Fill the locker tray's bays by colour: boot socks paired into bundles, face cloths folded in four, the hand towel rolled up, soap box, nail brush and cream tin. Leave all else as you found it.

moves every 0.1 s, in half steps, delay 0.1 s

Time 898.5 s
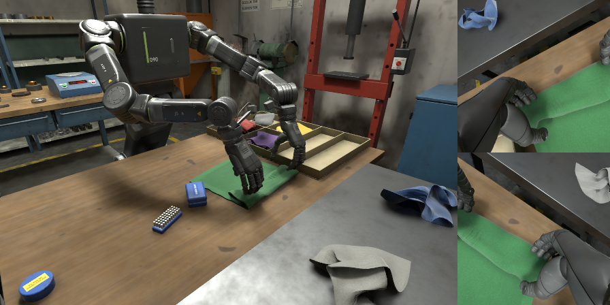C525 R516605427490593534569531435056t514511624i521582625m504582625r487582622l472585610e427551448 L548606458466594509432469567055t515488625i521418625m504418625r487417622l472415609e529543546

hold
hold
R501502502494500494500t501495500i500505500m500506500r500506500l500505499 L499504498494500494500t500503500i500497500m500497500r500498500l500498500
R504506502489500490500t501498500i500503500m500503500r500503500l500502500 L499508496488500489500
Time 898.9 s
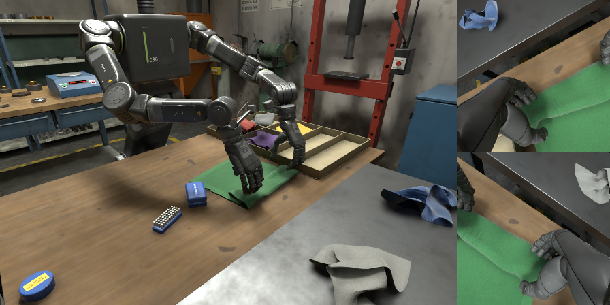C525 R516605427491594534569531435056t514511624i521582625m504582625r487582622l472585610e427552448 L548606458466594508432469567055t515488625i521418625m504418625r487417622l472415609e529543546

R504508502487502487500t500493500i500507500m500507500r500508500l500506499 L498508494487500487500t500505500i500496500m500495500r500496500l501496500
R507508503486502485500t500498500i500502500m500502500r500502500l500501500 L500506493487500487500t500502500m500498500l501498500
R507510503486500485500t500493500i500506500m500507500r500507500l500506498 L498508494486500485500t500504500i500496500m500496500r500495500l500497500
R507510503487500487500t500490500i500510500m500510500r500510500l500508496 L497512495487500487500l500498500e502510513
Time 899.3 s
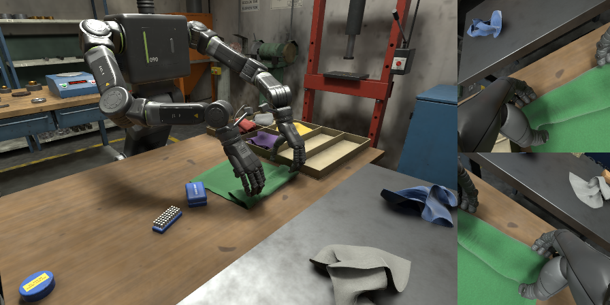C525 R518607426499597526571519432067t515506624i521588625m504588625r487589622l472590609e423555448 L549608456474597500430481569063t515492625i521414625m504414625r487414622l473411609e529545550

R502512503491500489500t500490500 L498514497491500489500l500499500
R499518503495500492500l500505498 L499518498493500493500l500499500
R497524502494500494500 L497524502494500494500
R497524502494500494500 L497524502494500494500
